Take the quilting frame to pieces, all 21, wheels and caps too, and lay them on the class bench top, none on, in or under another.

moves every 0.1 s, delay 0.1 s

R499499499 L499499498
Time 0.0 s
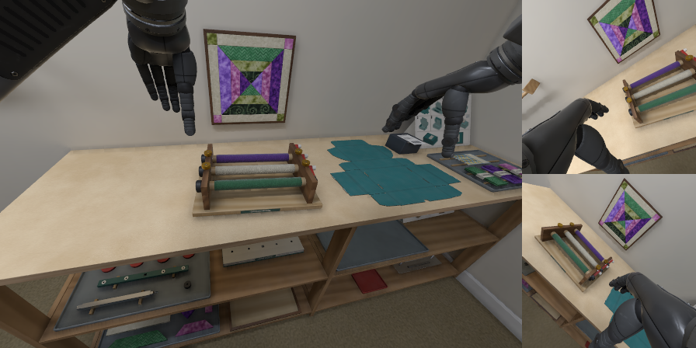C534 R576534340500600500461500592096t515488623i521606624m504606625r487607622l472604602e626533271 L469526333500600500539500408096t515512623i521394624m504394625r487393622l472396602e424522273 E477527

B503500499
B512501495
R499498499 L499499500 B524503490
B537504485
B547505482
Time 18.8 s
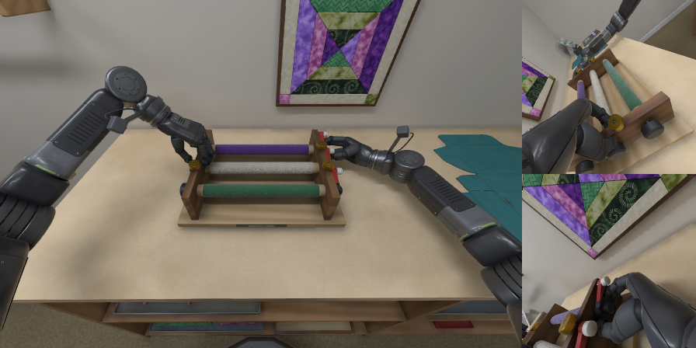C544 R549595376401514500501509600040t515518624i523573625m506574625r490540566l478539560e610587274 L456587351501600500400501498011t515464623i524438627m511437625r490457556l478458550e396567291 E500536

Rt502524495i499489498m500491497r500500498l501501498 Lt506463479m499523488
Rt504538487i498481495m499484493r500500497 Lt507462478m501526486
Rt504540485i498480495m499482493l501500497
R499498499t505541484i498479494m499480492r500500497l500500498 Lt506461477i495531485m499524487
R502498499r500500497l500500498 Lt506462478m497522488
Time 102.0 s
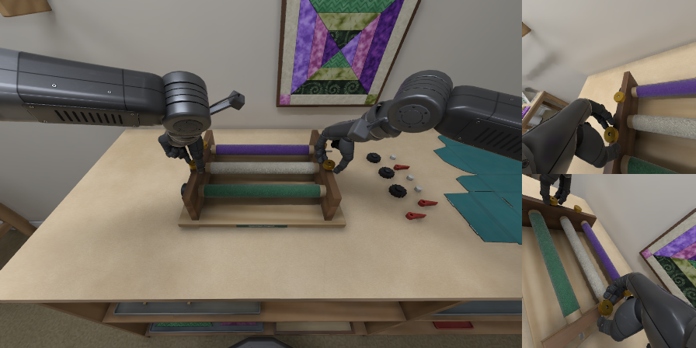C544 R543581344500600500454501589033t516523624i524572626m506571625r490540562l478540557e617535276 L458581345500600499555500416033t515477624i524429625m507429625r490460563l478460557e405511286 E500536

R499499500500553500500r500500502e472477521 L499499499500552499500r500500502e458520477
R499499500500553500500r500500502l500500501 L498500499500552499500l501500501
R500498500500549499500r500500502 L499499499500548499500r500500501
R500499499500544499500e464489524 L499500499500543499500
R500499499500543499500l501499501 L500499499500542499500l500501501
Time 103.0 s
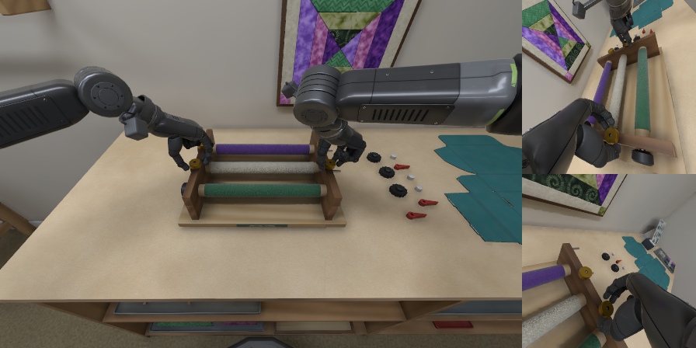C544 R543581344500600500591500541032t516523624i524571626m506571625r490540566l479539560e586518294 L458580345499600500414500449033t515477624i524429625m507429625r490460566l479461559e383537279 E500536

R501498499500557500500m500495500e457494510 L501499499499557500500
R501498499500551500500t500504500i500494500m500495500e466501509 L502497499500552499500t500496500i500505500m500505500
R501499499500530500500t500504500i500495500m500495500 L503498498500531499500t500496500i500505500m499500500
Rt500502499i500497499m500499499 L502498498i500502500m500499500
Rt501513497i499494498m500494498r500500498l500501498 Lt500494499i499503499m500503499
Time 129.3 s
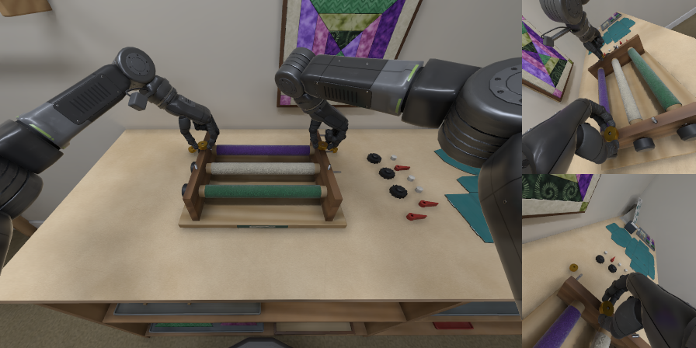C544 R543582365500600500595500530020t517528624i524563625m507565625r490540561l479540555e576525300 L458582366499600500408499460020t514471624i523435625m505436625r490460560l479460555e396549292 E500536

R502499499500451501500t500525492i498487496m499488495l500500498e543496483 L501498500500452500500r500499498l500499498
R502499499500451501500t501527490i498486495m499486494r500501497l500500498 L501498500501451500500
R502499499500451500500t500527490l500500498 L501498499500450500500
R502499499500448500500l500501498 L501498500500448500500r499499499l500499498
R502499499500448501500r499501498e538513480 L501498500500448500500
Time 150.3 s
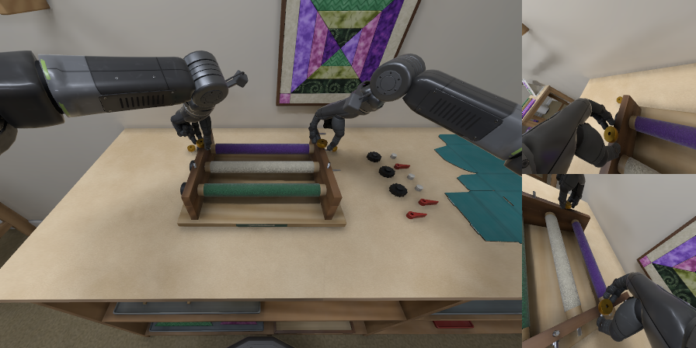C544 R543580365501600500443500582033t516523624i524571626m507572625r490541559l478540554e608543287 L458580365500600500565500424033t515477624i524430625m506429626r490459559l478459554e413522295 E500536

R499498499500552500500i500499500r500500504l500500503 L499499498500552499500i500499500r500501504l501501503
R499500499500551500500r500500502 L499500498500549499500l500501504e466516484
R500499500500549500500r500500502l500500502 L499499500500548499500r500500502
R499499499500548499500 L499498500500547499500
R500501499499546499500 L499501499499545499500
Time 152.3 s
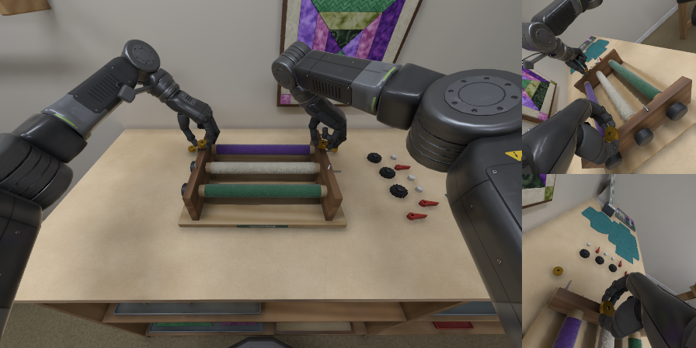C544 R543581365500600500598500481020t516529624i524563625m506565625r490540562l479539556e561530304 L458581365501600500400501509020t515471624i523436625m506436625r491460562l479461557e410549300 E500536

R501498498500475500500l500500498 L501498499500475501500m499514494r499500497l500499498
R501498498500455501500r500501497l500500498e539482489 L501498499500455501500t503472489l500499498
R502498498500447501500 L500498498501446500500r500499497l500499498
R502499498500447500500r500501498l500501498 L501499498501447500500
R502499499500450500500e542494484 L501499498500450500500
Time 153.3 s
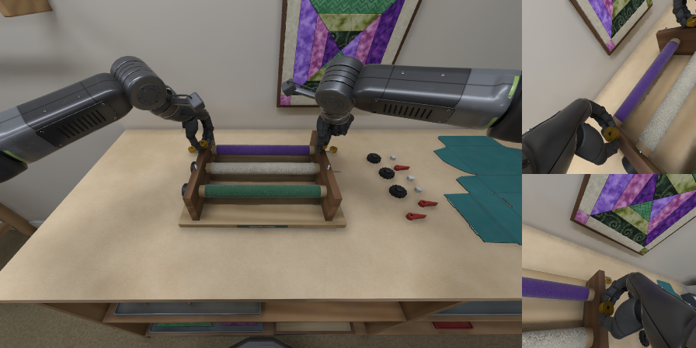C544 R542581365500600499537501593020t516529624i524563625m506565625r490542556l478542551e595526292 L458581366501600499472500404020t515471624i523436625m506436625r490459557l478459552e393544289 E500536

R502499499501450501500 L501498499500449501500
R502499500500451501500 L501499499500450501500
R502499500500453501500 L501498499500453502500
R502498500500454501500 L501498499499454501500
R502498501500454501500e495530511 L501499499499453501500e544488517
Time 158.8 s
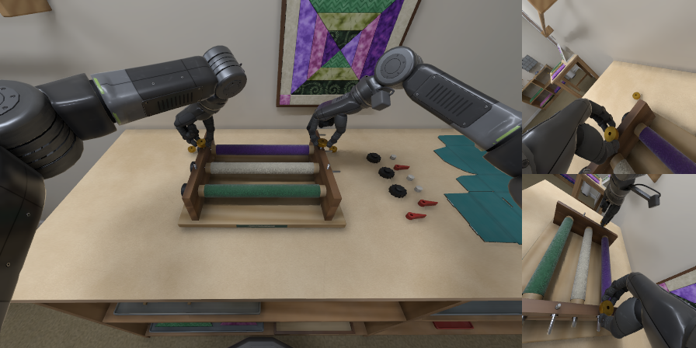C544 R542579365501600500403501525020t516530624i524564626m506565625r490543556l478542551e597547296 L458580366500600500599500484020t515471624i524436625m505436625r490458556l478458551e432529303 E500536

R500499499500472501500 L500497499500472500500
hold
R500499499
hold
hold
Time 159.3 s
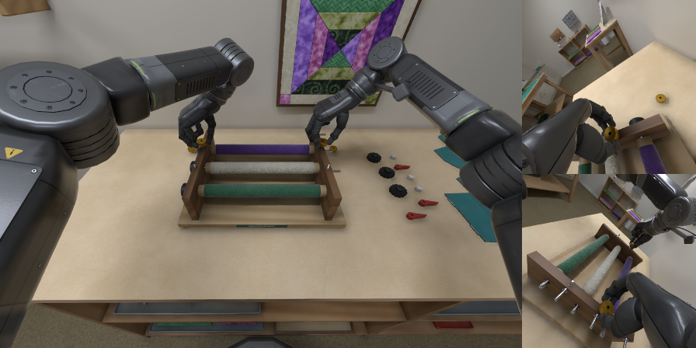C544 R543579365500600501400500491020t515530624i525564626m505565625r490543556l478542551e590547299 L458579366500600500598500519020t515471624i524436625m505436625r490458556l478458551e441528304 E500536

hold
R500496499 L500495498
R500492499 L499492498
R500488499 L499487499
R500484500 L499485499500501500500
R504478503499506500500 L496479502501506500500
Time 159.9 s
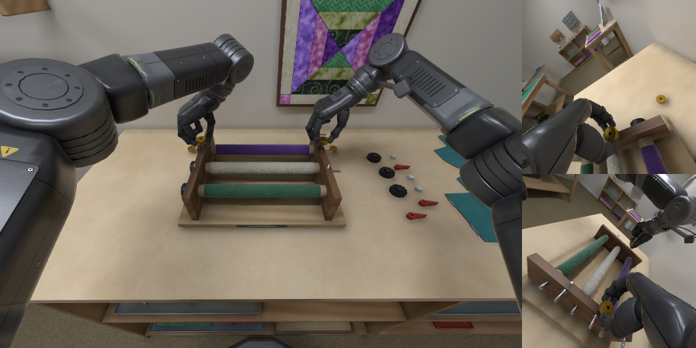C544 R543577365500600500400500491020t515530624i525564626m505565625r490543556l478542551e590546299 L458577365500600500598500518020t515471624i524436625m505436625r490458556l478458551e441527303 E500536

R509475507499513499500t501520494i497487495m501492497 L489475507501513500500
R521481515500527499500i497486495 L478481516500526500500
R530491523500539500500t502523492i497485495m500490496 L469492524500539500500e466489493
R538499529500548500500t504527490i497485495m500489496 L461499531500547500500e454493490
R539501532501551500500t505529489i497485494 L459501533500551500500e449499488
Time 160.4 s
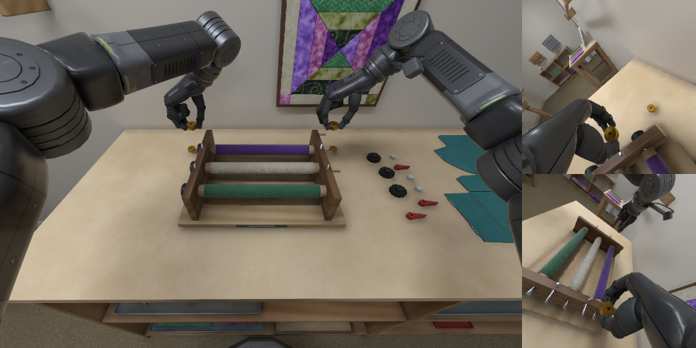C544 R551569371500600500403500525020t513528624i524562625m507565625r490543556l478542551e593541297 L450569372500600500599500484020t515471624i524436625m505436625r490458556l478458551e433521301 E500536

R539501532501552500500 L459502533500552499500e450505487
R540502532501552500500t505528490i498484494m499488495 L459503532501552499500
R537503530501549500500 L462504530501549499500
R534505528501545499500 L464507528501545500500
R530519524501539499500 L469519525502540500500
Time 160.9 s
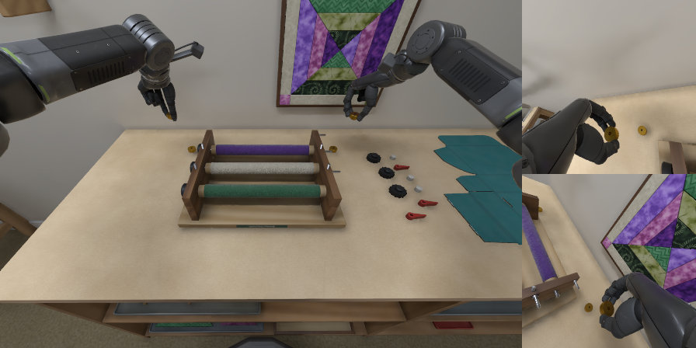C544 R571570388500600499458500591020t513529624i524562625m507565625r490543556l478542551e600539293 L431570389500600498551499414020t515471624i524436625m505436625r490458556l478458551e410525295 E500536

R525537520501533499500 L474538521502533499500
R517556513500522500500e495520506 L483555514501521499500e496537505
R508565506500511500500e499526504 L492565506501510500500e497534505
R502564500e501528502 L499563500501503500500e498530503
R500556497e500527501 L500557498e500528503
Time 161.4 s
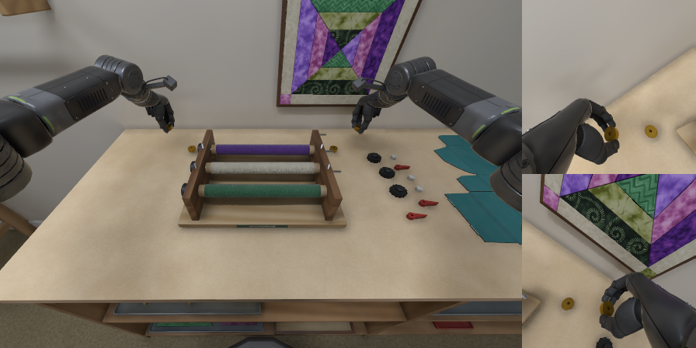C544 R582591397500600500505500600020t513529624i524562625m506565625r490543556l478542551e597545295 L420590398500600500505500400020t515471624i524436625m505436625r490458556l478458551e404541296 E500536

R500540497t506528490e498520501 L500541498
R500524498t506527490 L500525498t502474490i498513496m500512495r500499500
R500509499t502513496i498492497m500495498 L501509498t501487496i499506498m500506497
Rt499500500i499500500m500501500 Lt500501500i500499500m500500501r500501500
Rt499499500i500501500 L500499498m500499500r500501500
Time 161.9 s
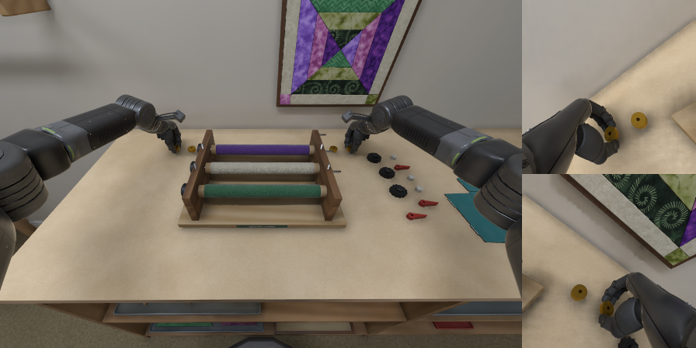C544 R582610397500600500506500600021t515528624i524563625m506565625r490543556l478542551e597554295 L420610398500600500504500400021t515471624i524435625m505436625r490457556l478458551e404549297 E500536

Rt499499500i500501500m500502500 Lt500501500i500499500m500498500
Rt500499500i500502500m500502500 L500499499t500501500i500498500m500498499
Rt500497500i500503500m500503500 Lt500503500i500497500m500497500
Rt500494500i500507500m500506500r500499502l500499501 Lt500506500i500494500m500494500r500502502l500501501
Rt501495500m500503500r500498506l501498505 Lt500505500i500496500m501496500r500501506l501502505
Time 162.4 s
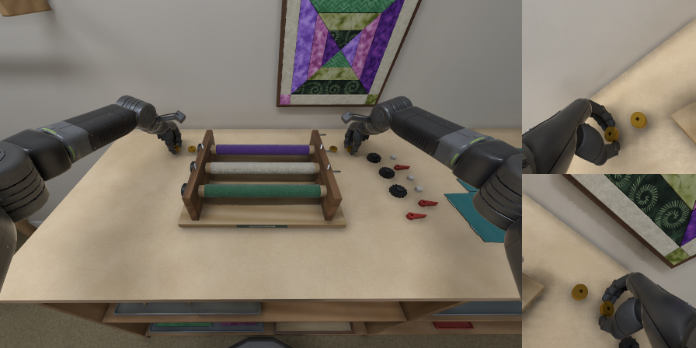C544 R582610397500600500506500600027t514525625i524566625m506568625r490543556l478542551e597554295 L420610398500600500505500400027t515474624i524432625m505433625r490458556l478458551e404550297 E500536

Rt501498500m500502500r500498504l501498504 Lt500503500m501497500r500500505l500501504
Rr500499507l501498506 Lr500500504l500501503
Ri499500500r500499505 Ll500500502
Rr500499505l500500504 Lt500499500r500500502
Rr500500502l500500502 Lr500500502l500500502
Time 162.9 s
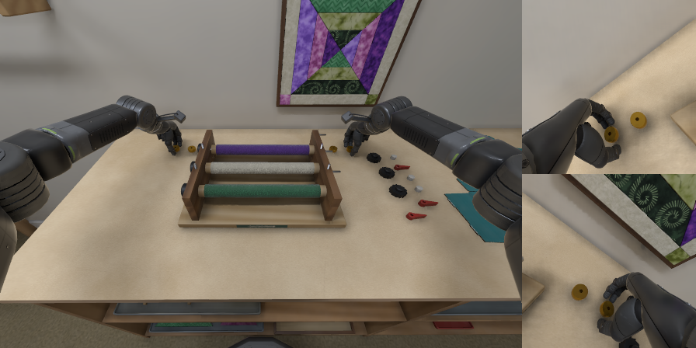C544 R582610397500600500506500600035t514521625i524572625m507572625r490541564l478539557e597554295 L420610398500600500505500400036t515479624i524428625m506428625r490459562l478460556e404550297 E500536

Lr500500502
Lr500500502l500500502
Lr500500502
hold
Ll501500501
L499498498
Ll501501501
hold
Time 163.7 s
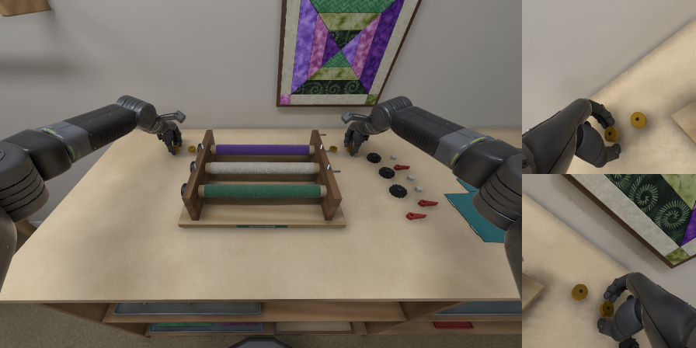C544 R582610397500600500506500600035t514521625i523572625m507572625r490540566l478539559e597554295 L420610398500600500505500400035t515478624i524428625m506428625r490459566l479460559e404550297 E500536

hold
R500488499 L501489499
R500475499500499500500 L501475499500501500500
R500454499500493500500 L500454499500506500500
R499440497500486500500 L500439497500513500500
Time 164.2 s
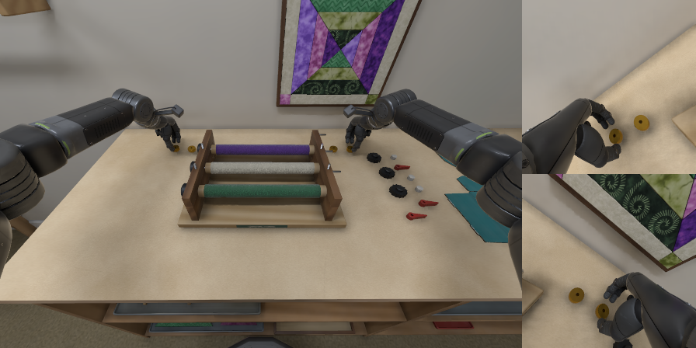C544 R582603397500600500504500600035t514521625i523572625m507572625r490540566l478539559e598552295 L420603398500600500503500400035t515478624i524428625m506428625r490459566l479461560e403548297 E500536

R496429494500479500500 L503430494500522500500
R491433488500472500500t501501500m500499500e494474501 L509433487500529500500m500501500e506478500
R478448474500463500500 L522448473500537499500e495482495
R466466459500457500500 L534466458500543499500
R457484448500454500500 L541484447500546500500
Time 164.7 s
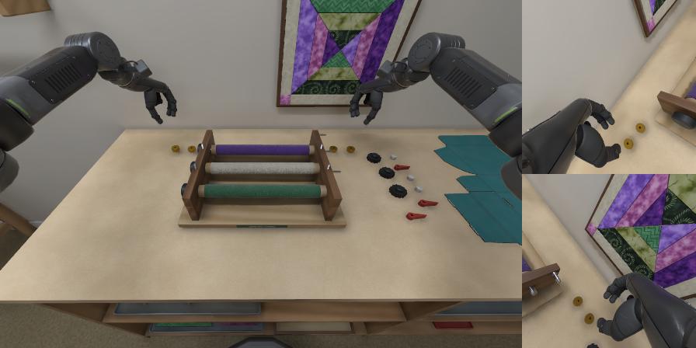C544 R574573388500600500450500587034t515522625i523572625m507571625r490540566l478539559e600541293 L428572388500600500450500414034t515478624i524428625m506429625r490459566l479461560e400537293 E500536

R453493445500454500500 L544493443500546500500
R452500443499454500500 L546499442499546500500
R452502444499454500500e502508499 L546502443499546500500e496508499
R454506446499456501500e498508502 L545506445499544500500e501507503
R460511452499461501500e495509505 L539511451498539500500e504509504
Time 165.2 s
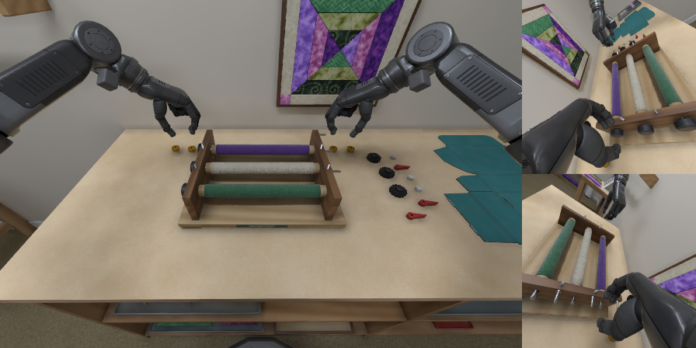C544 R552571363501600501405500532034t515522625i523572625m507571625r490540566l478539559e605544290 L448571363499600501405500469034t515478624i524428625m506429625r490459566l479461560e394540290 E500536

R473518467498474500500 L526518467498526499500
R486521483498487500500 L513521483499513499500
R495515494499496500500 L504516494499504500500
hold
hold
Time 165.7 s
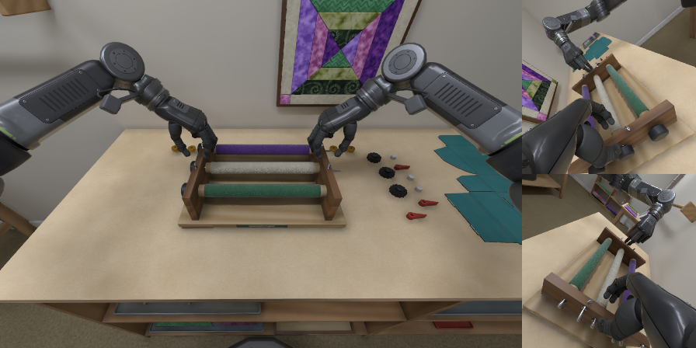C544 R543579352500600500400500500034t515522625i523572625m507571625r490540566l478539559e605549291 L458578352500600500400500501034t515478624i524428625m506429625r490459566l479461560e394545291 E500536

R500499498
hold
L500500499
hold
R500500499
hold
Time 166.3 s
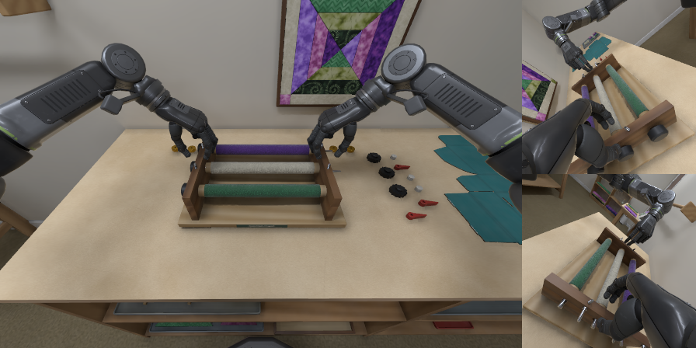C544 R543579352500600500400500501034t515522625i523572625m507571625r490540566l478539559e605549291 L458579352500600500400500500034t515478624i524428625m506429625r490459566l479461560e394545291 E500536

hold
hold
R499507500 L500507499
R499515500t500503500i500497500m500497500 L499515499t500497500i500503500m500503500
R499521499t500509500i500492500m500492500 L499521499t500492500i500508500m500508500
R500518499t500512500i500488500m500488500 L500518499t500488500i500512500m500512500
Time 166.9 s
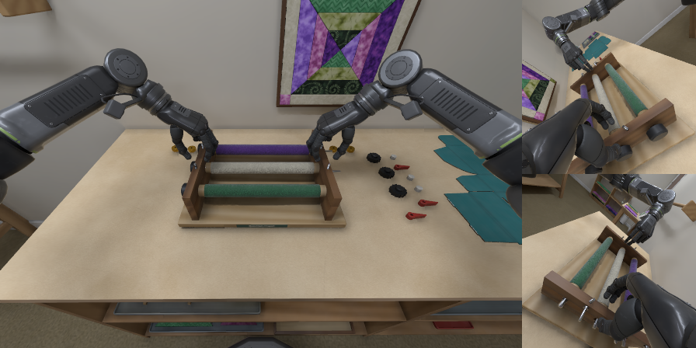C544 R542582352500600500400500500033t515523625i523571625m507571625r490540566l478539559e605551291 L457582352500600500400500500033t515477624i524429625m506430625r490459566l479461560e394546291 E500536

R500511499t500507500i500493500m500494500 L500511499t500489500i500511500m500510500
R500503499t500510497i500495498m500496498r500500499l501500499 Lt500492498i499504499m500504499r500500499l500500499
Rt502522491i499491496m499491495r500500497l501501498 Lt502481492i498508496m500508495r500500497l500500498
Rt504533484i498485494m499484492l501501497 Lt504469485i497514494m499514492l500500497
Rt504532485i497484494r500500497 L500499499t504468485i497516494m499515492r500500497l501500497
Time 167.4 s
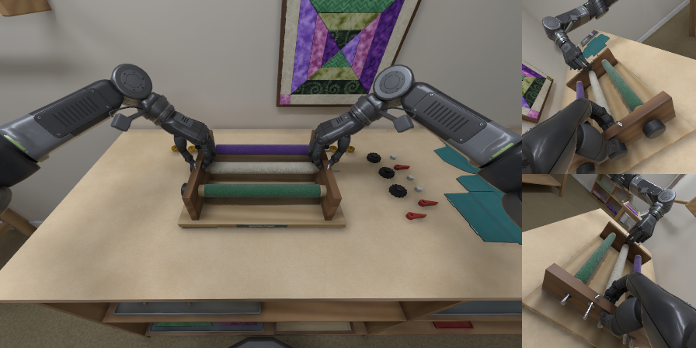C544 R542587352500600500400500501013t515533624i524562625m507562625r490540565l479539558e605553290 L457587352500600500400500500014t515467624i524439625m506439625r490459565l479461559e393549291 E500536

R499497499i497483494m499483492r500500497l500500498 L500497499t504468485i497517493m499516492r500500497
R499490499l500500498 L500490499m499517492l501499497
R499481499r500500497l500500498 L500481499r500500497e503489502
R500471499t504532485l501501498 L500471499l500500498e504485502
R500466498m498484492r500501497l500501498 L500467499r500500497l500500498e505484502
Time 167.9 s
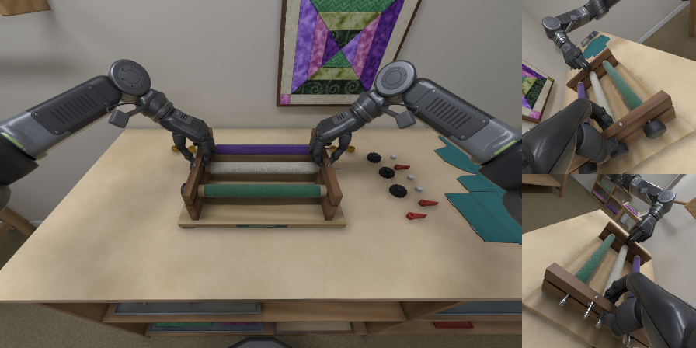C544 R542584352500600500400500500012t515534624i524561625m507561625r490540561l479540555e605552290 L457584352500600500400500500012t515466623i522439625m506439625r491460560l479460554e394547290 E500536

R500465499 L500465499
R501467499r500501498l500501498e494483503 L497467498
R507473498e498485500 L485472496r499499498l500499499
R516480496 L468479493
R530490495r500501499 L447489489
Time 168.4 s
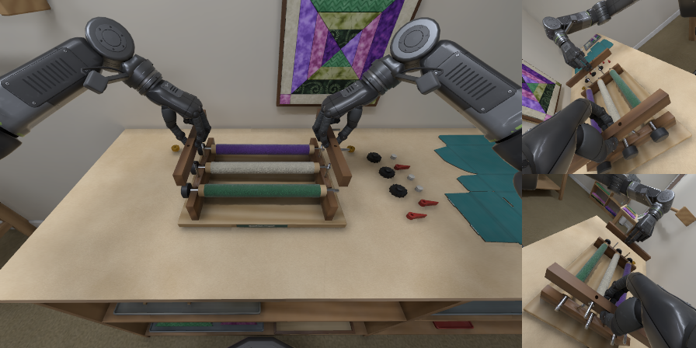C544 R543569352500600500400500500012t515534624i524561625m506561625r490541557l478542552e603544291 L455568351500600500400500500012t515466623i522439625m506439625r490459557l479460552e395540290 E500536

R541496494 L433497486r500498499l500499499e472504476
R549501493 L425502485e471505472
R550502492 L425501485e476503475
R550506492 L426501485e481504478
R548511493 L427501485t503469486e486503483
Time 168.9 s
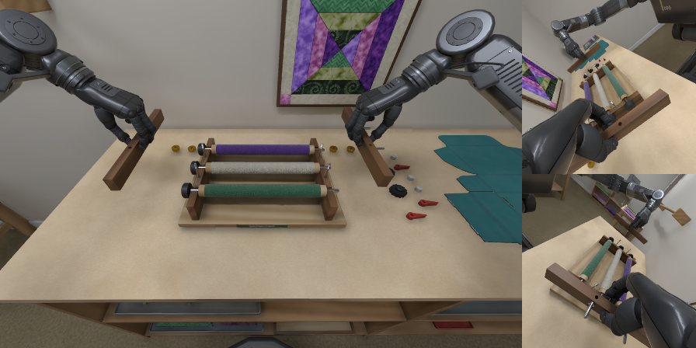C544 R564567349500600500400500501012t515534624i523561625m506561625r490542557l478542551e612545284 L423567345500600500400500500012t515466623i522439625m506440625r490457556l478459551e381541278 E500536

R541522494 L425502485e489500485
R530533495 L429506486
R519544497 L436522488
R509546499e506516493 L450538490
R502549499e503517496 L470557494
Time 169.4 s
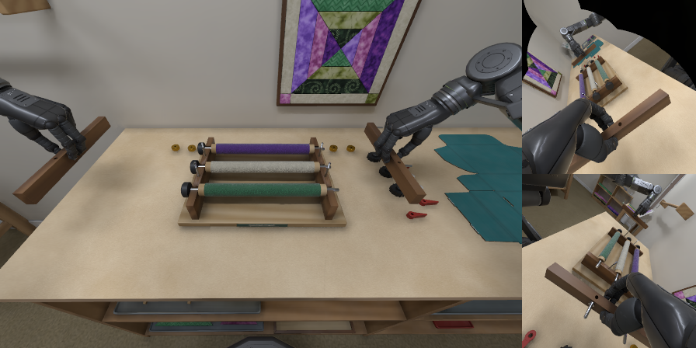C544 R582580347500600500400500501012t515534624i523561625m506561625r490542557l478542551e619551277 L386570339500600500400500500012t515466623i522439625m506440625r490457556l478459551e375543271 E500536

R500547499e502516496 L488567497
R500542498 L498566498
R500534499 L501557499
R501522499 L501536499
R501513499t502525490i498487495m499488495r500501499 L501518499t501476490i499512496m500512494
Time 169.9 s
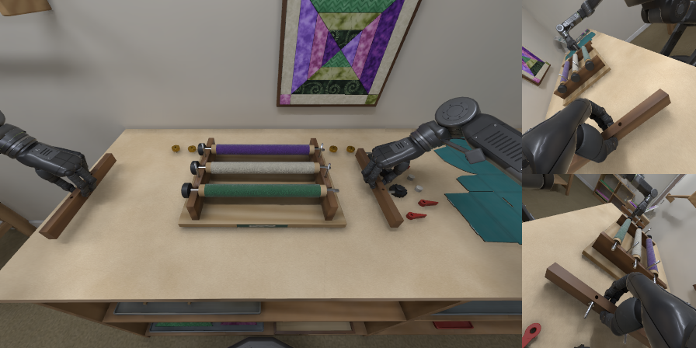C544 R582605347500600500400500501012t515534624i523561625m506561625r490542557l478542551e620560275 L378604337500600499400500500012t515466623i522439625m506440625r490457556l478459551e373556268 E500536

Rt501509498i499496499m500496499r500500499 L501504499t500491498i500504499m500504499
Rt500499500i500501500m500501500r500499500 Lt500501500i500499500m500499500
R500499499t500499500r500499500 Lt500501500
Rt500499500i500502500m500502500 Lt500501500i499498500m500498500
Rt500499500i500502500m500502500 Lt500501500i500498500m500498500
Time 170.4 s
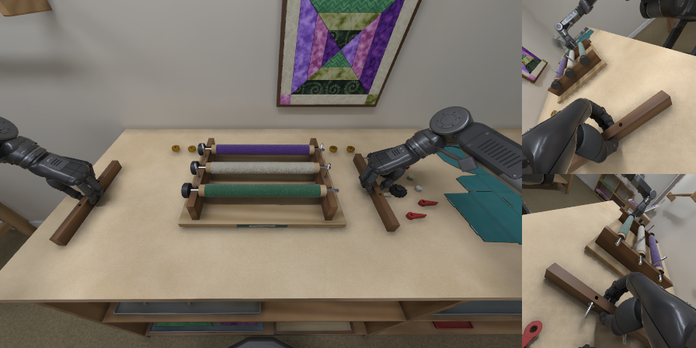C544 R583607347500600500400500501016t515531624i524563625m506563625r490542556l478542551e620561275 L378607337500600500400500500016t515469624i522437625m506438625r490457556l478459551e373556268 E500536

Rt500494500i500506500m500506500r500500501l500499501 Lt500506500i500494500m500495500r500501501l500501501
Rt500492500r500499504l501498503 Lt500508500i501494500m500494500r500503503l501502503
Rt500494500l500498505 Lt500506500i501496500r500502506l500502505
Rr500499507 Lt500502500r500501504
Lr500500503l500500502
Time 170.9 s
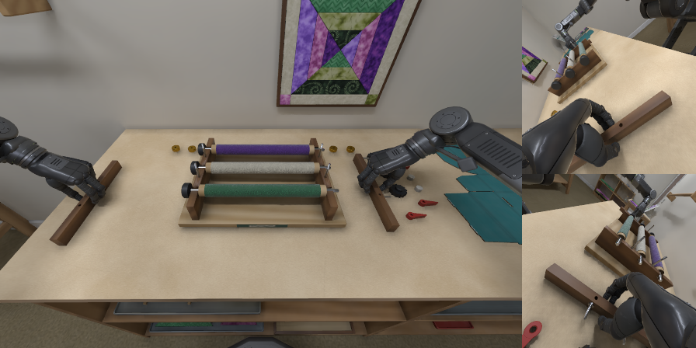C544 R582607347500600500400500501029t515524624i524569625m506569625r490541560l478539555e620561275 L378607337500600500400500500030t514476624i523431625m506431625r490460560l478461555e373556268 E500536

Rr500500504l500500502 Lr500500502l501500502
Rr500500502 Lr500500502
Rl501500502 Lr500500502
Lr500500502l500500502
Rl500500502 Lr500500502
R500498499t500497500i500503500m500504500l500500501 L500493499r500500502l500500502
R500497499 L500484499
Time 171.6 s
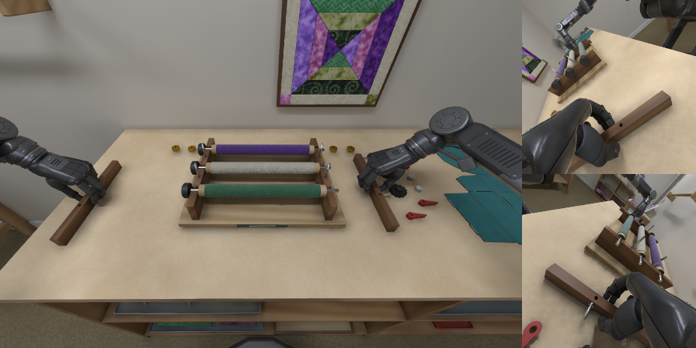C544 R582607347500600500400500501030t515524624i524569625m506569625r490540566l479539559e620561275 L378607337500600500400500500030t515476624i523431625m506431625r490460565l479461558e373556268 E500536

R500495499t500498500m500503500 L500468499500497500500
R501494499i500501500 L501451499500491500500e496482493
R501492499 L504438499500484500500e493477488
R501490499 L509433498500478500500
R500488499 L523443498500475500500t500506500i501493500m500494500
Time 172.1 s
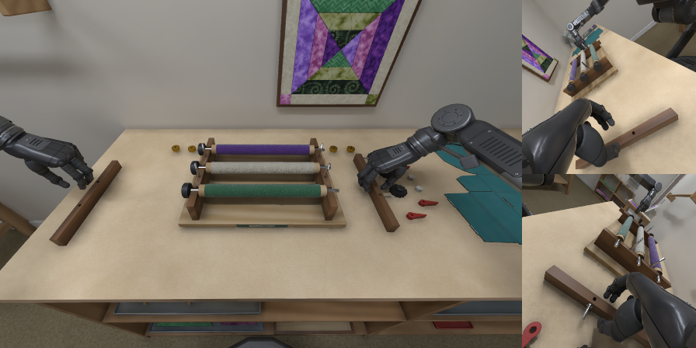C544 R583605347500600500400500501036t515521624i524572625m506573625r490540566l479539559e620560275 L379585337500600500401500485030t515476624i523431625m506431625r490460566l479461560e371548263 E500536

R500485499 L542459498500474500500t500508500i501491500m500491500
R500484499 L559477497500475500500
R501482499 L567490497500477500500
R501480500e498491503 L571496497500478499500e496497492
R500478499e498490504 L571499497500478499500e500494500
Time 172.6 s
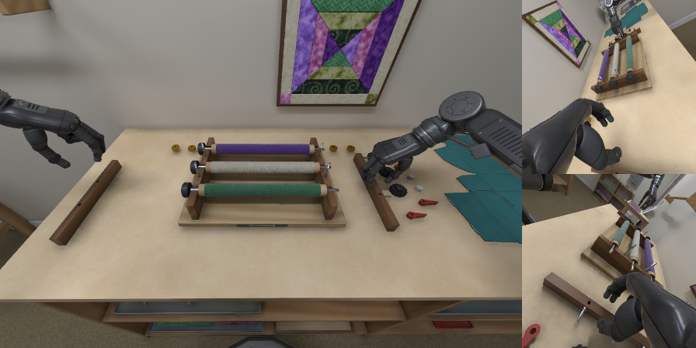C544 R583597347500600500400500501036t515521624i524572625m506573625r490540566l479539559e620557276 L404571337499600500416499445046t514483624i524422625m506422625r490460566l479461560e367546255 E500536

R500478499e499489502 L571499497501478499500
R500478499 L571500497501479500500
R500478499 L570500497500479499500
R500478499 L571499497500478499500
R500479499 L569499497500478499500e527482541
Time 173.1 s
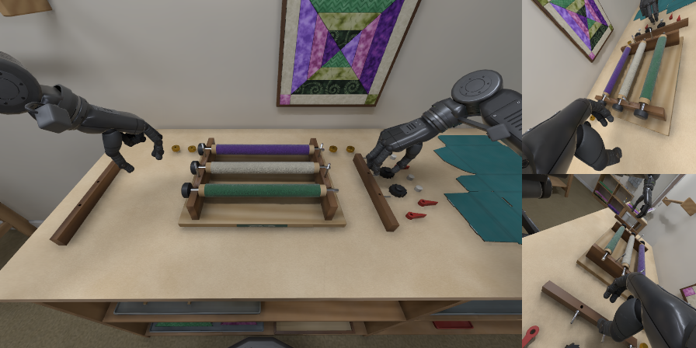C544 R582587347500600500400500501036t515521624i524572625m506573625r490540566l479539559e619553277 L436571336499600500439499421047t514484624i524422625m506422625r490460566l479461560e370543262 E500536

R500479499 L570499497501478500500e536476546
R500479499 L570499497501478500500
R500482499 L569499497500478500500
R500484499 L568499497500479499500
R499487499 L567501497500479499500e570478539
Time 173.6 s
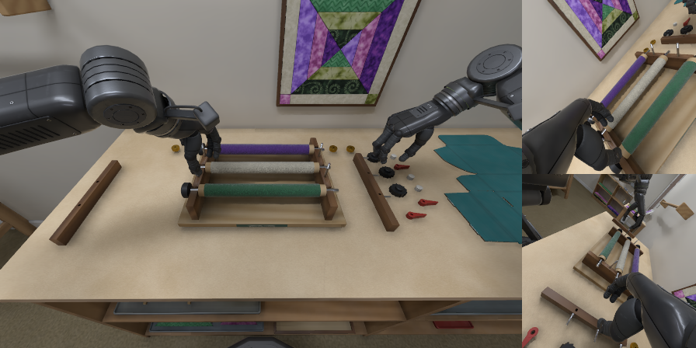C544 R582578347500600500400500501036t515521624i524572625m506573625r490540566l479539559e618549278 L472571335499600500473500404047t514484624i524422625m506422625r490460566l479461560e390532285 E500536

R499488499 L557512497501482500500
R499490499 L540527497501487500500
R499494499 L521536498500493499500
R497494499 L507532499500497499500
L500520499
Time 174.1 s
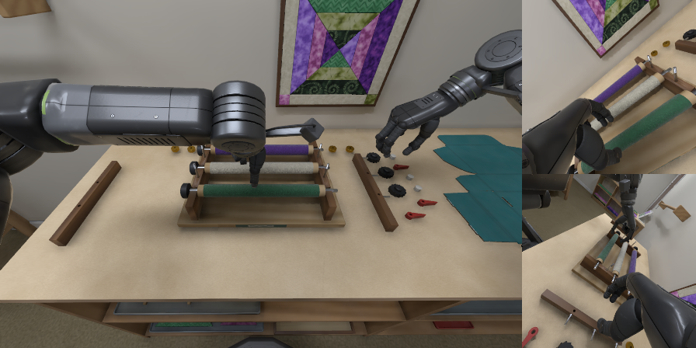C544 R582573347500600500400500501036t515521624i524572625m506573625r490540566l479539559e617548279 L496581334499600500499500400047t514484624i524422625m506422625r490460566l479461560e417529300 E500536

R499497498
L500501498
hold
hold
hold
